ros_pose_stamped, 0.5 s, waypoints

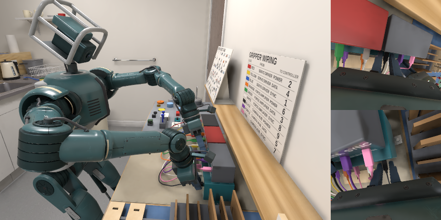R 550 -259 49, 39 22 -89, -1 -97 -24, 18. L 575 -157 111, 35 -33 -88, -1 -94 35, 18. Base. Camera 492 -765 506, -9 93 -36, 100 9 -1
right_pose: {position: {x: 0.5498, y: -0.2589, z: 0.0492}, orientation: {x: -0.973, y: 0.029, z: -0.197, w: 0.118}}
right_gripper: {position: 0.0178}
left_pose: {position: {x: 0.5749, y: -0.1565, z: 0.1114}, orientation: {x: 0.969, y: 0.028, z: 0.174, w: 0.175}}
left_gripper: {position: 0.0178}
base: {forward: 0.0000, left: 0.0000, turn_left: 0.000}

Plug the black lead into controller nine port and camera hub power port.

right_pose: {position: {x: 0.4952, y: -0.2729, z: 0.1393}, orientation: {x: -0.976, y: 0.024, z: -0.190, w: 0.106}}
left_pose: {position: {x: 0.5421, y: -0.1265, z: 0.1457}, orientation: {x: 0.974, y: 0.024, z: 0.172, w: 0.146}}
base: {forward: 0.0001, left: 0.0000, turn_left: 0.000}
